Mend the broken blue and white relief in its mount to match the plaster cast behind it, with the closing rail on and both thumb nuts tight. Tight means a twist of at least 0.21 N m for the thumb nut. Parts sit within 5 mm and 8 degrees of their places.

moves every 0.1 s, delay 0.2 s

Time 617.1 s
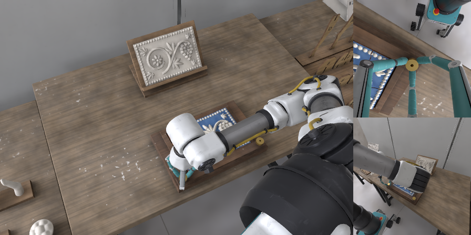C558 R500734341500600499408500461021t500483699i515509699m486509699e588655366

hold
hold
hold
hold
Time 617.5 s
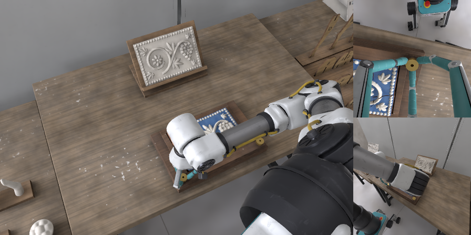C558 R500734341500600499401500486021t500483699i515508699m486509699e589658364

R501499497500512499500i482493494m514483493
R501499498500524499500
R501499498500534500500e504504495
R501499498500534500500
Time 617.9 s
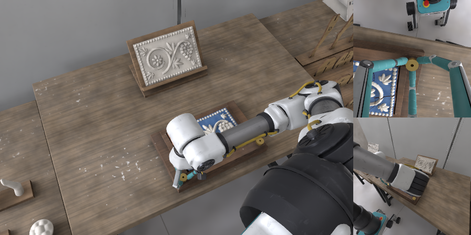C558 R500734342500600499400500493021t500483699i515509699m486509699e589658364

R501499497500525500500
R500499497m514481492
hold
hold
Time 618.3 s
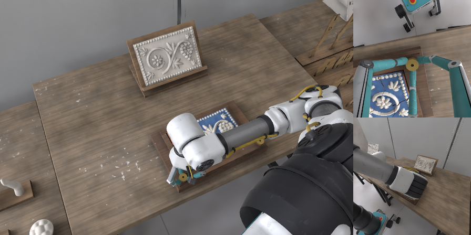C558 R500734342500600499404500528021t500483699i516508699m487510699e589660362

Rt500513496i482495493m513480492
R500499497500501500500
R501499497500507500500
R501499498500513500500
R501499498500518500500
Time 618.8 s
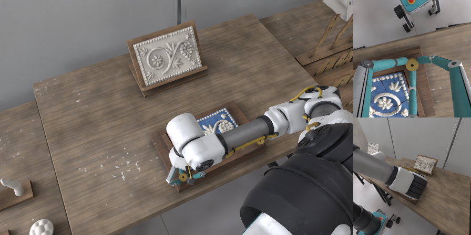C558 R500734342500600499404500530021t500483699i515508698m487509699e589661362

R500499497500519500500
R500499497500514500500i482496494m512479492
hold
hold
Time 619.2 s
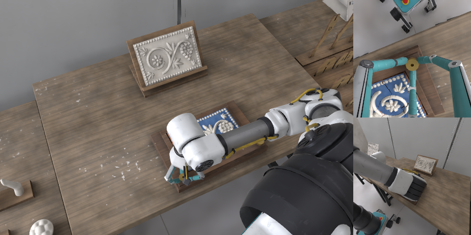C558 R500734342500600499411500546021t500483699i516509698m487509699e590662361

hold
R500499497500511500500
R499499497500521500500i481493493m515489493
R498499498500530500500i479491492m515502496
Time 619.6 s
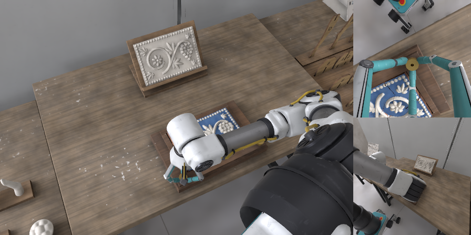C558 R501734342500600499414500552020t500484699i515510698m485503698e590663360

R498499500500530500500i480489493m511511500
R497499500500522500500i481490493m512511500
R497499500m514510499
Ri478491492m517509497
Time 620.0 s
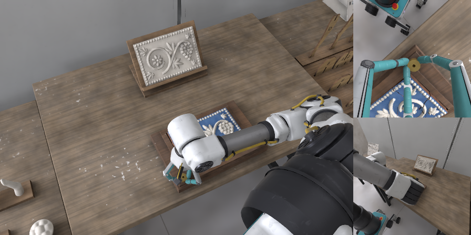C558 R501734341500600499432501574019t500486698i517509699m487494696e590665357

Rt500509497i477490491m519509496
R497499501501500501500t500508497i478490492m520510496
Ri480491492m520511496
hold
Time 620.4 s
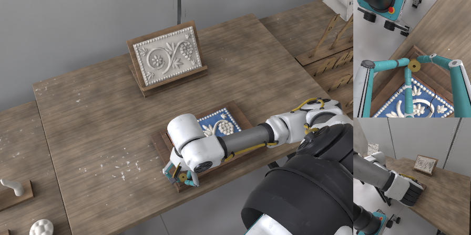C558 R501734341500600499440501580018t500487698i517508699m486497697e590666356

Rt500505498i485492494m513502497
Rt500502499i495497498m505502499
Rt500499500i500501500m499500500
Rt500499500i501501500m499502500
